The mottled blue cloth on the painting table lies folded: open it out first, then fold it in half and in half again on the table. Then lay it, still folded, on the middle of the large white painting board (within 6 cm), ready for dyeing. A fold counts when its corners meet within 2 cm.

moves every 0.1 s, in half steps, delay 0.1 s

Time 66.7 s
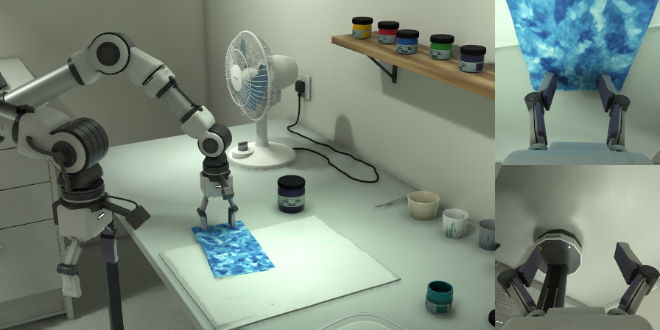C522 R437636487499600500465499406096e363571515 L480692644500600500404500472059e421586658

hold
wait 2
L498500500
L498502500
L498504500
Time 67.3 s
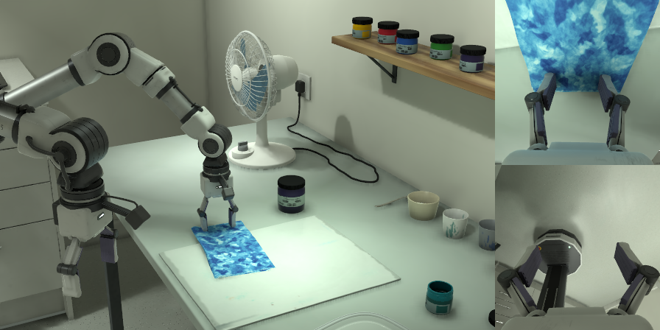C522 R437636487499600500465499406096e363571515 L480692644500600500404500472059e421587658

L498504500
L498504500
L496504510
L496504526
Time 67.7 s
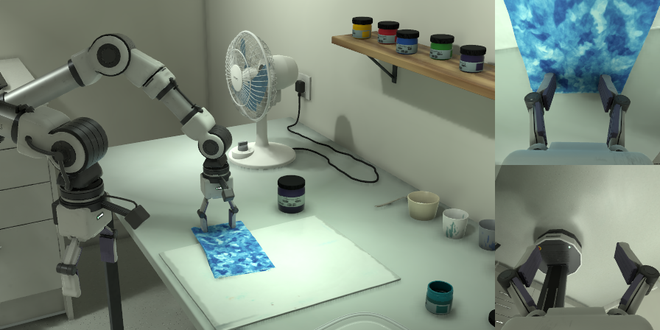C522 R437636487500600500465499406096e363571515 L480693644500600500404500472059e421587657

L495504542
L495504552
L493504562
L492504568
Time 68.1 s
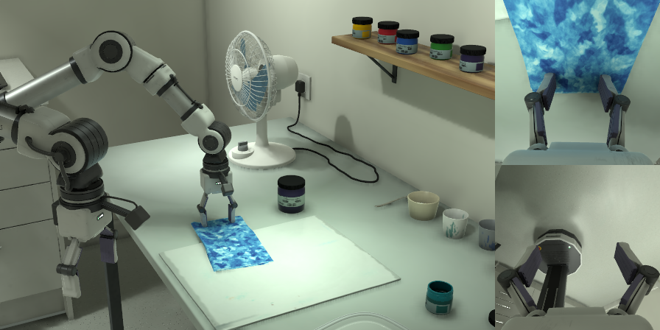C522 R437636487500600500465500406096e363571515 L480693652500600500404500472059e421587664

L494504570
L493504572
L493504574
L493504574
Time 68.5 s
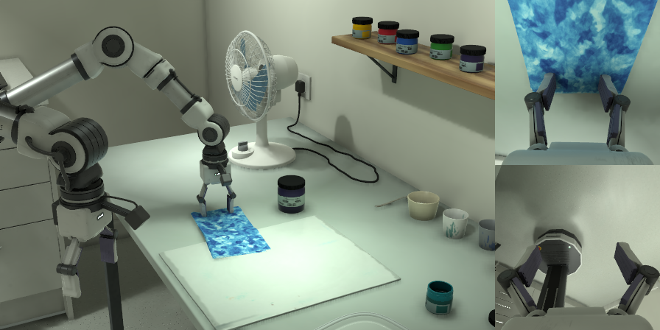C522 R437636487500600500465500406096e363571515 L479693665500600500404500472059e419588677

L493504574
L491504574
L491504574
L493504574
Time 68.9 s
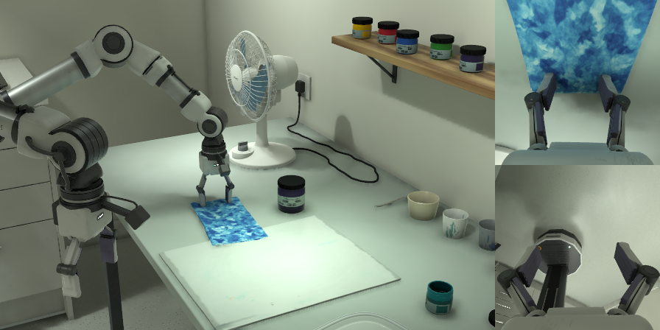C522 R437636487500600500465500406096e363571515 L478693682500600500404500472059e416590690

L493504572
L493504572
L492504572
L491504574
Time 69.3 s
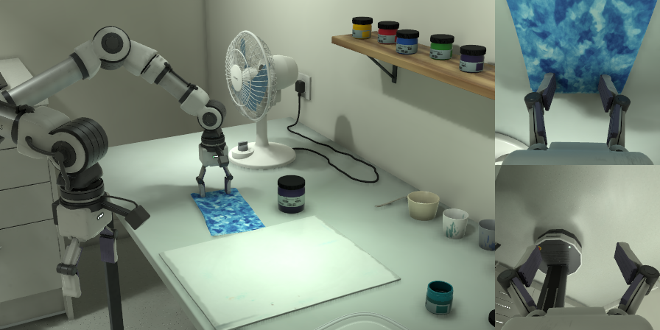C522 R437636487500600500465500406096e363571515 L477693698500600500404500472059e412593701

L493504574
L493504572
L492504568
L493504564
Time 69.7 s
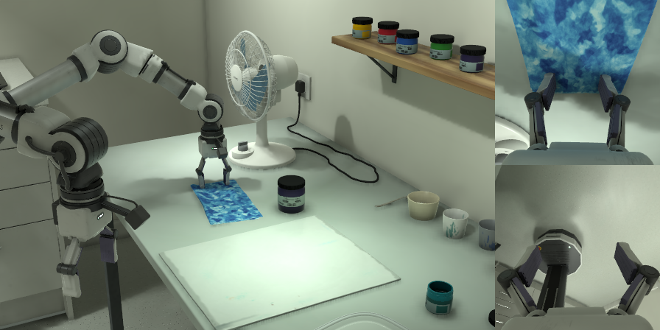C522 R437636487500600500465500406096e363571515 L476693713500600500404500472059e408598710

L492504557
L494502548
L494502533
L495504515
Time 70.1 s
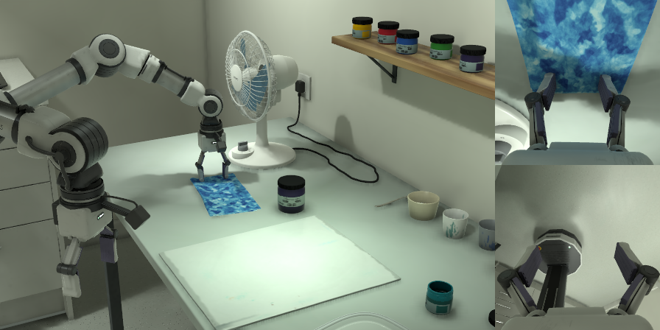C522 R437636487500600500465499406096e363572515 L475693724500600500404500472059e405601715

hold
L498502502
hold
hold
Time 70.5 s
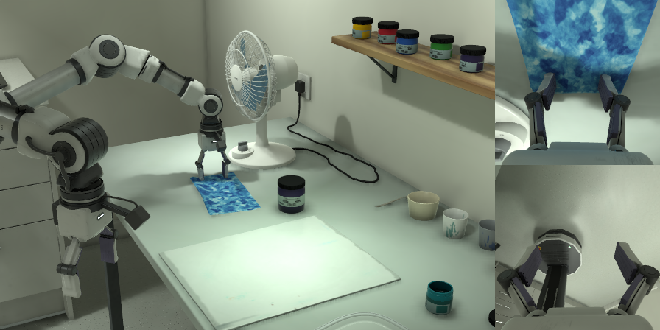C522 R437636487500600500465499406096e363572515 L475693725500600500404500472059e405602716

L501482492
L512464480500500500493
L525458464500498500494
L533466449500496500487
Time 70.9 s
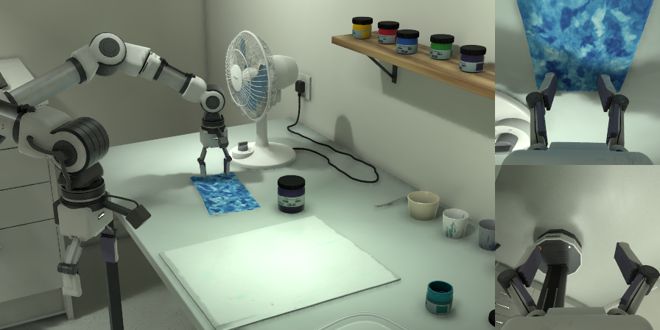C522 R437636488499600499465499406096e363572515 L476690723500600500404500472057e406600714

L541480438500494500500
L546492435500494500490
L543504441
L533516451
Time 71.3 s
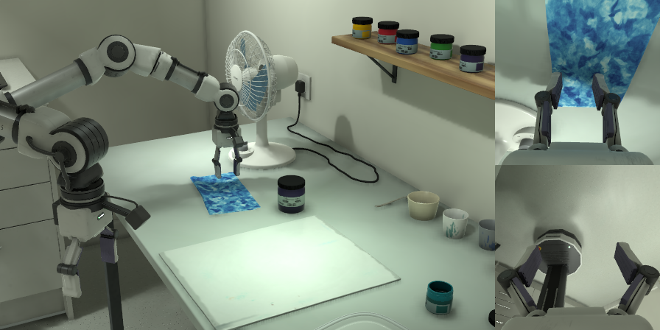C522 R437636487499600499465499406096e363571515 L487685710499600501405499468042e414598701

L522526467
L511528482
L503520492
hold
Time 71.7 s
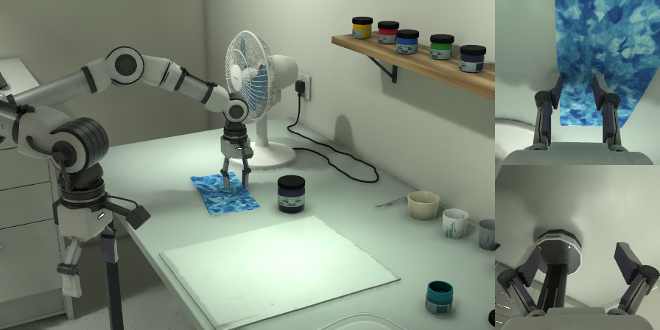C522 R437636487499600499465499406096e363571515 L492691704499600500405499468042e420603693

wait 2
L496496499
hold
L496496499
hold
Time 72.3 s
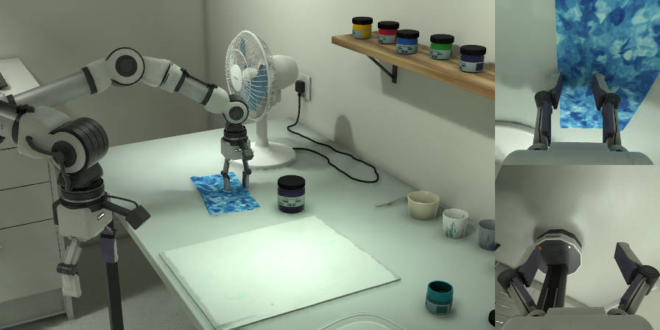C522 R437636487499600500465499406096e363571515 L492692704500600500405500468042e420604692

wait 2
L492496497
L487496496
L487496496
L492498499
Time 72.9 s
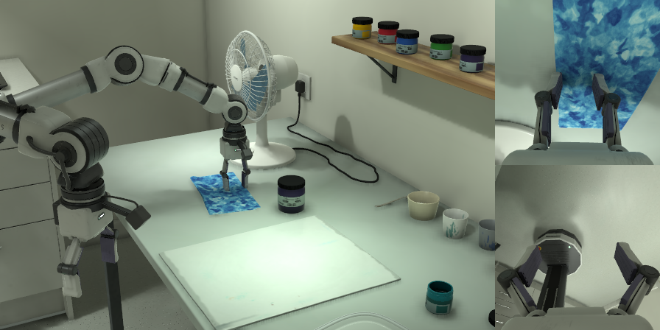C522 R437636487499600500465499406096e363571515 L491691703500600500405500468042e420602693

L496502499
L496504499
L496502499
L496502499
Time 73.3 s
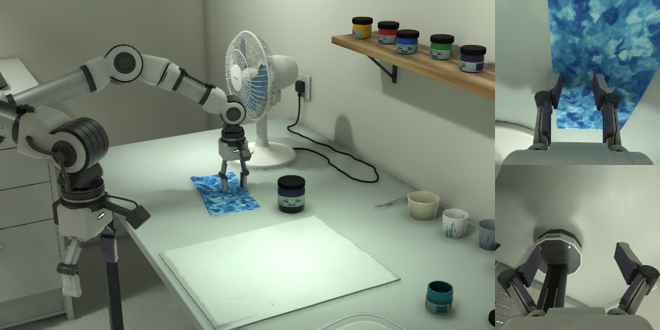C522 R437636487499600500465499406096e363571515 L490692703500600500405500468042e420602693

L496502499
hold
L496502497500500500493
L496504497
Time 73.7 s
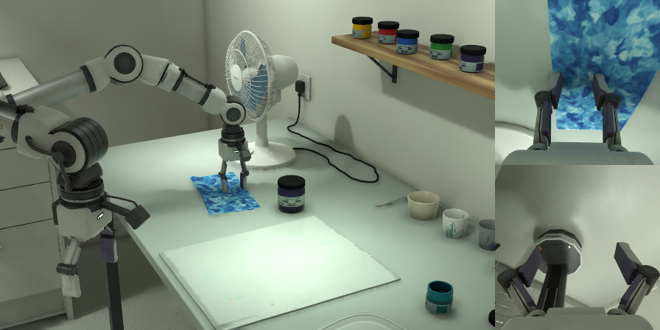C522 R437636487500600500465499406096e363571515 L490692703500600500405500468042e420603693

L496504497500500500490
L498504498
L499504496500500500492
hold
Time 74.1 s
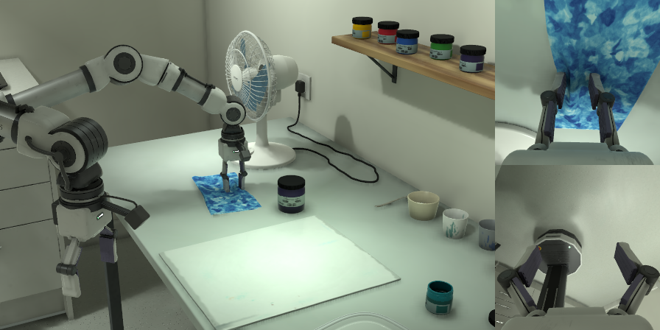C522 R437636487500600500465499406096e363571515 L490692703500600500405500468032e420603693

L497504495500500500495
L497502495
L499502496500500500494
L499502496
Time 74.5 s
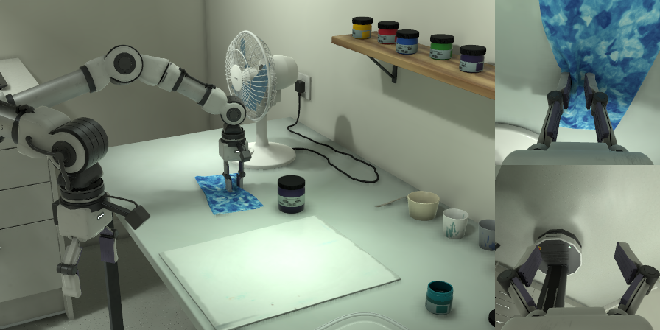C522 R437636487499600500465499406096e363571515 L490692702500600500405500468019e420602693

L497502495500500500496
L497502495
hold
L497502495
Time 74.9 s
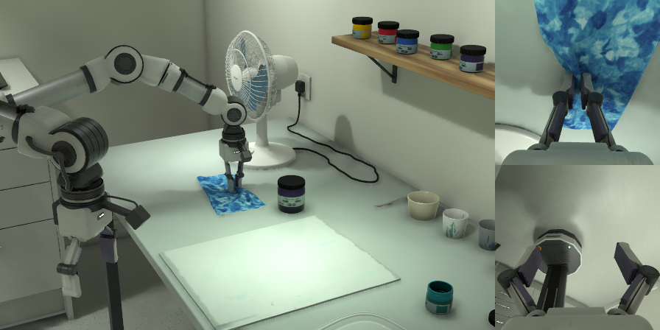C522 R437636487499600500465499406096e363571515 L491692701500600500405500468009e420603692

hold
hold
hold
L496494501
L496484501
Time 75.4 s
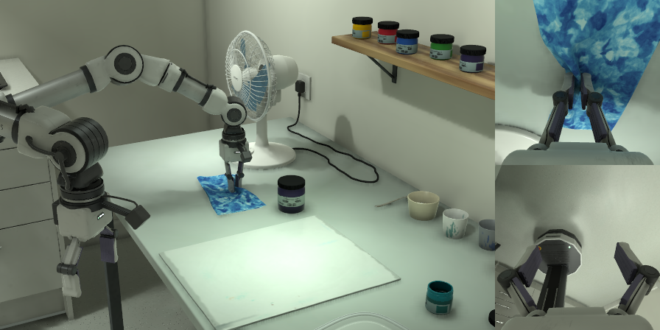C522 R437636487499600500465499406096e363571515 L491692701500600500405500468009e420602692

L496478501
L496476499
L496482499
L498492502500500498495
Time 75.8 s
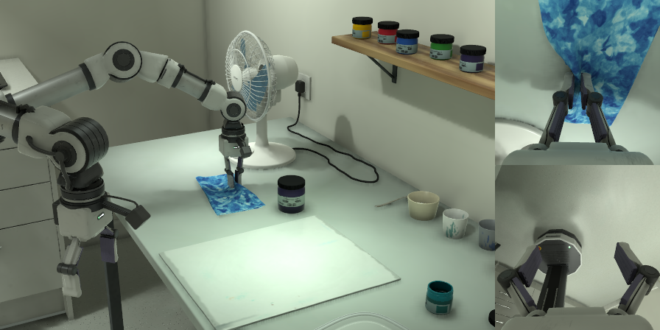C522 R437636487499600500465499406096e363571515 L490688701500600500405500468009e419600693

L498498500
hold
L497496495
hold
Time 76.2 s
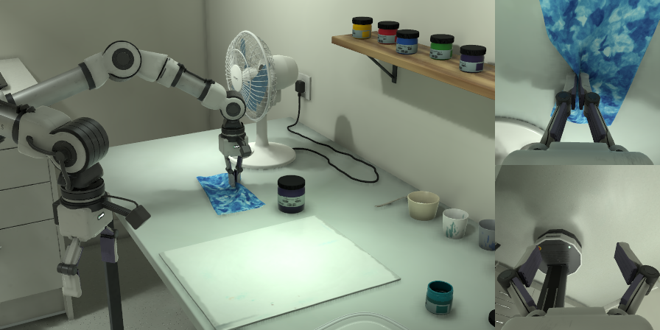C522 R437636487499600500465499406096e363571515 L490688702500600500405500468002e419600693

L498496498
L498498498500500500490
hold
hold
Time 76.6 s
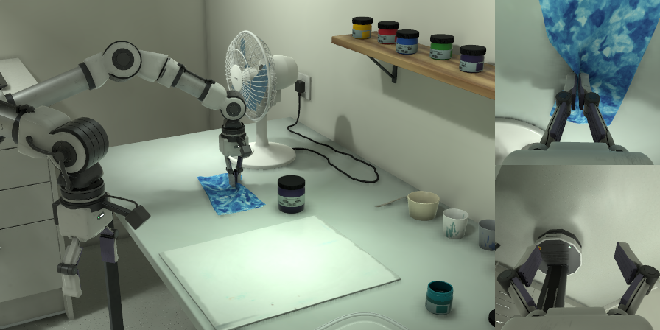C522 R437636487499600500465499406096e363571515 L491688701500600500405500468002e419600693

L496496499
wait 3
L496498499500500500510
L496496501500500500507
L496494499
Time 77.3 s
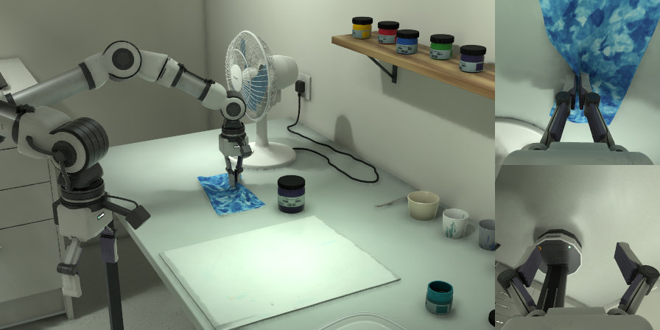C522 R437636487499600500465499406096e363571515 L491688701500600500405500468008e419600693

L498490498500500500488
L496492499
hold
hold
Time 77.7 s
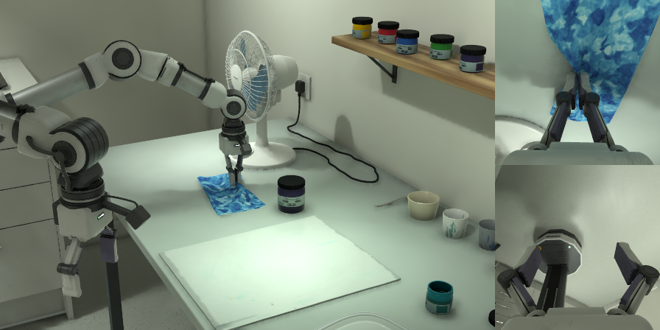C522 R437636487499600500465499406096e363571515 L491687701500600500405500468002e419600693

L498496498
hold
hold
hold
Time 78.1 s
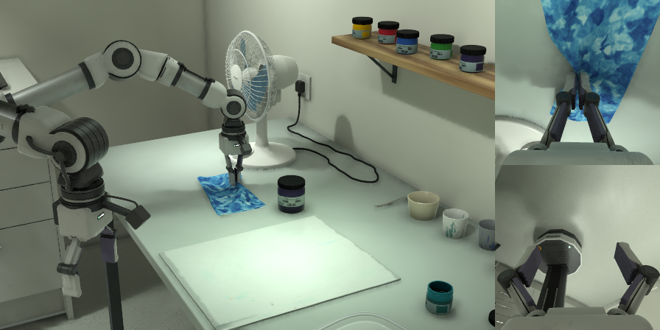C522 R437636487499600500465499406096e363571515 L491687701500600500405500468002e419600693

L496498499500500500510
L496496501500500500507
L496494499
L496492497500500500491
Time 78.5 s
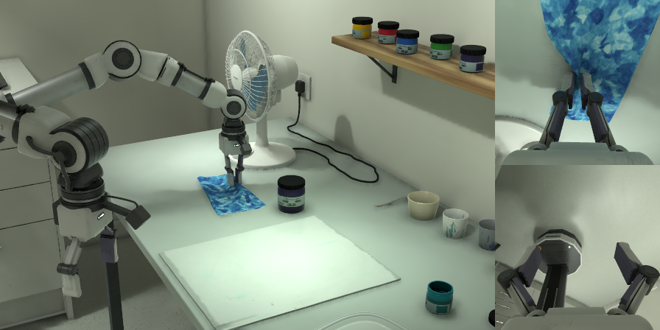C522 R437636487499600500465499406096e363571515 L491687701500600500405500468009e419600693

L496492499
hold
hold
L496498497
hold
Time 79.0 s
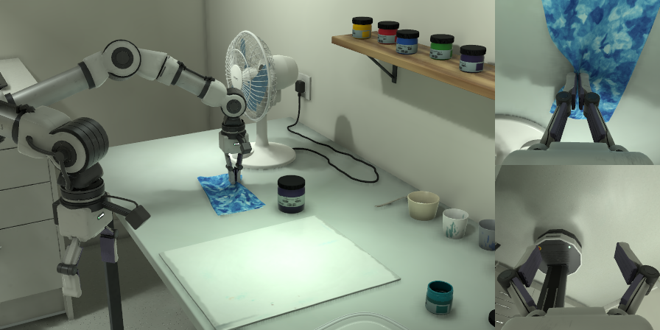C522 R437636487499600500465499406096e363571515 L491686701500600499405500468002e419599693

hold
hold
L498496500500500498510
L498496500500500498507
L496496501
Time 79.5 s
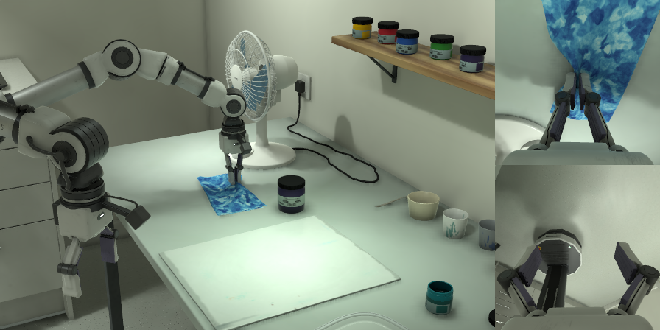C522 R437636487499600500465499406096e363571515 L491686701500600500405500468004e419599693

L496496499
L496494497502500500492
L496494499
L496494499500500500500
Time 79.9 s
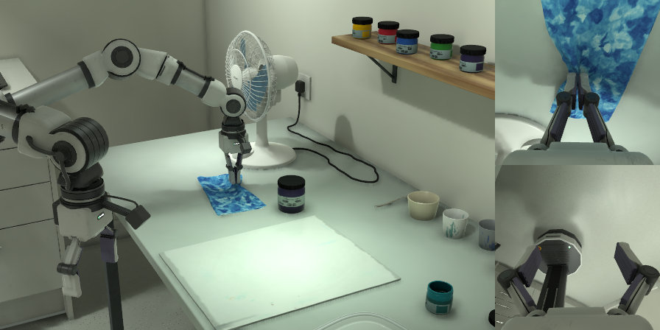C522 R437636487499600500465499406096e363571515 L491686701500600500405500468001e418599693

hold
hold
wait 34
L492474497
L489450496
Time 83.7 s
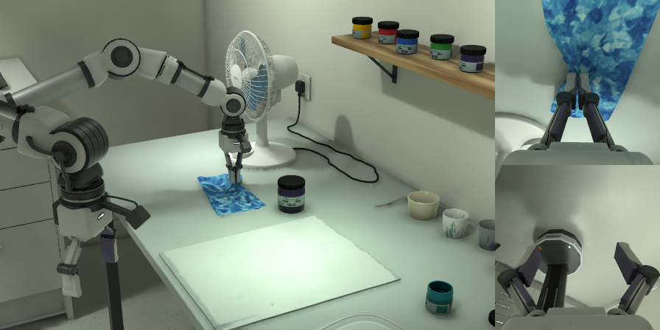C522 R437636487499600500465499406096e363571515 L491686701500600500405500468001e418599693

L481440493
L475446492
L459456489
L444468484
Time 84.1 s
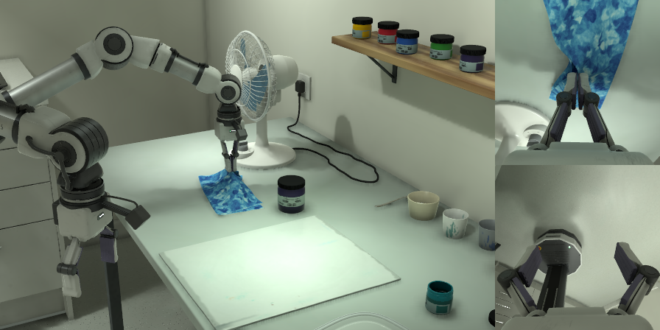C522 R437636487499600500465499406096e363571515 L488677700501600500405501468001e413591696

L428478481
L419488478
L415502475
L417514475
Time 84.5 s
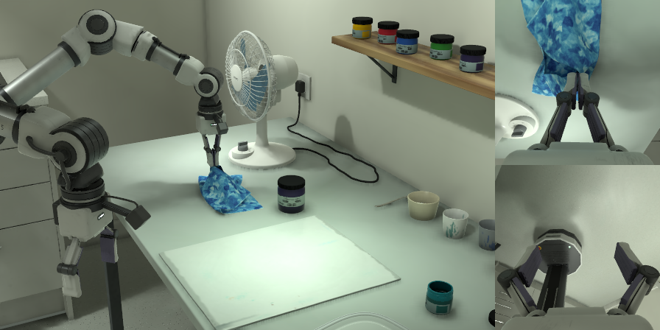C522 R437636487499600500465499406096e363571515 L474671696501600500405501468001e402583706

L419526478
L421534478
L429538477
L438538481
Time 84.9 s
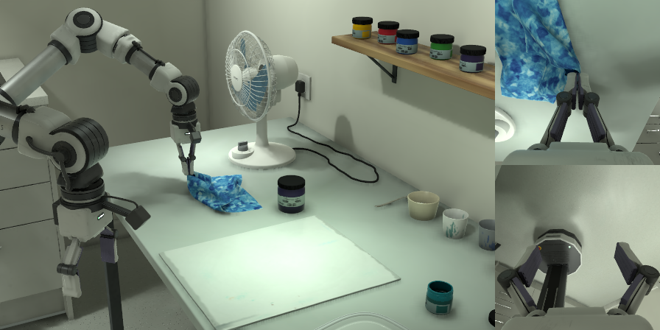C522 R437636487499600500465500406096e363572514 L457676691501600500405501468001e392585719

L448540485
L453540488
L457540488
L461538489
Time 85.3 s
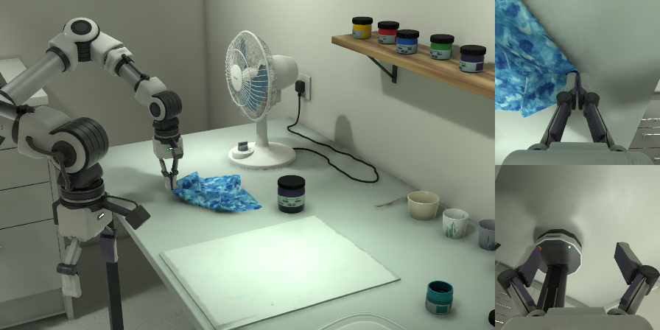C522 R437636487499600500465499406096e363572514 L447684688501600500405501468001e388594727

L475524494
hold
hold
hold
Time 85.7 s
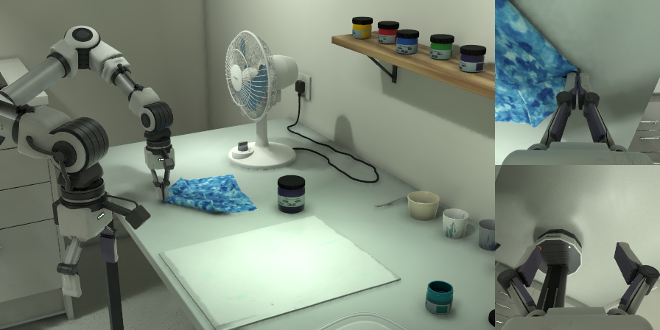C522 R437636487499600500465499406096e363572515 L442690686500600500405500468001e387599730

hold
L496498499
L496498499500500500510
hold
L496498499500500500518
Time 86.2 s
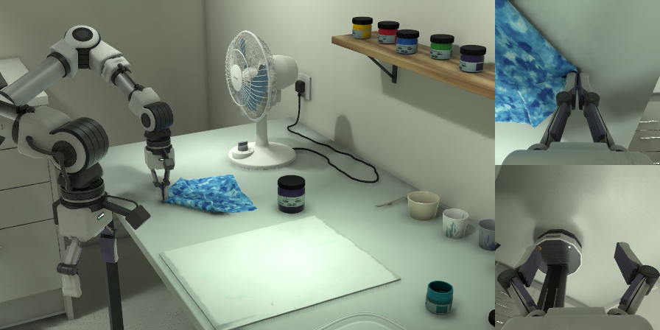C522 R437636487499600500465499406096e363572515 L442690686500600500405500468006e387598730

L494498499
L492496499
L488490498
L480480497
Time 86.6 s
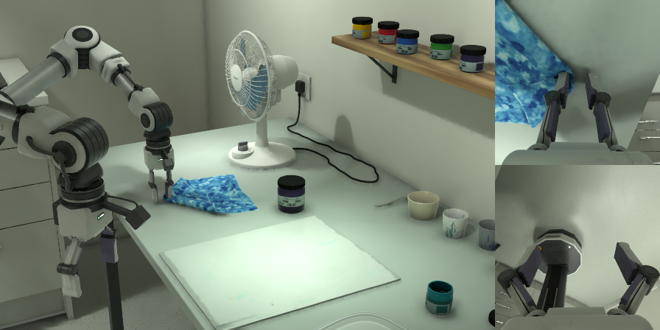C522 R437636487499600500465499406096e363572515 L441690686500600500405500468024e387599730

L478464496
L484446497500500500508
L512440512
L546446537500500500517
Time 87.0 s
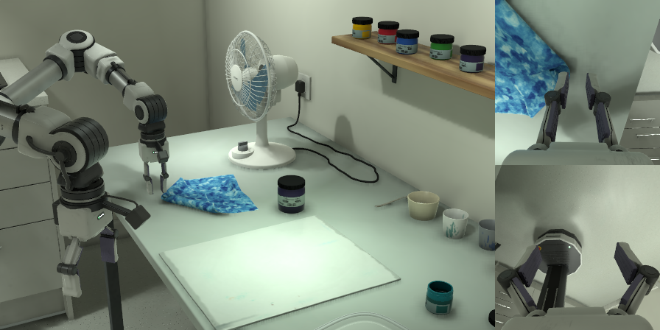C522 R437636487499600500465499406096e363572514 L438683685500600500405500468024e382602734

L572450553
L577454558502500500509
L577452558502500500500
L577452556
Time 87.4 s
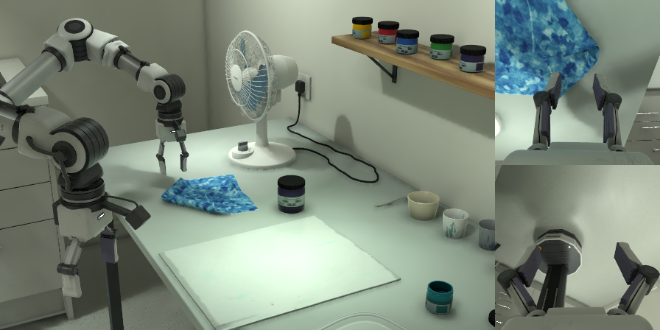C522 R437636487499600500465499406096e363572515 L449674693500600500405500468045e385592728

L556464540
L526482517
hold
hold
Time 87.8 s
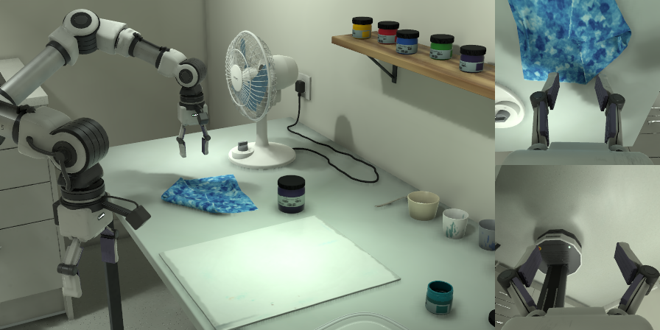C522 R437637487499600499465499406096e363571515 L463666704499600500405499468050e390586721

hold
hold
hold
L498500502
hold
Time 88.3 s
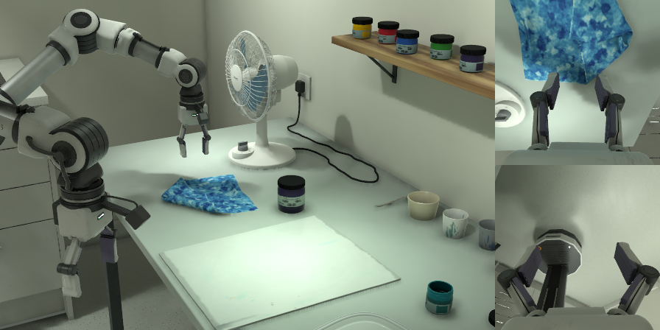C522 R437636487499600500465499406096e363572514 L463666703500600500405500468050e390586721

hold
L496500497500496500500
L502514490500476500500
L507530481500454500500
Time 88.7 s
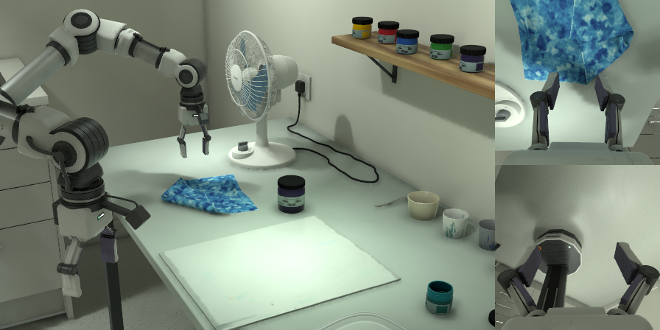C522 R437636487499600500465499406096e363572515 L464666704500600500405500467050e391586721

L510540477500442500500
L510540477500442498500
L510540479500442498500
L507540481500444498500
